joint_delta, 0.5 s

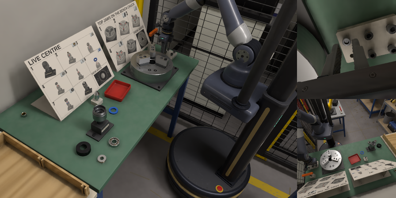R joints -5 51 82 0 47 -12, 546 42 60, 0 0 -100, 29 -96 0, 22. Torso joints 529. Base. Camera -291 1123 863, 47 -57 -67, -70 -71 11

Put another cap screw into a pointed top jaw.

R499507500498491501500 B500500500
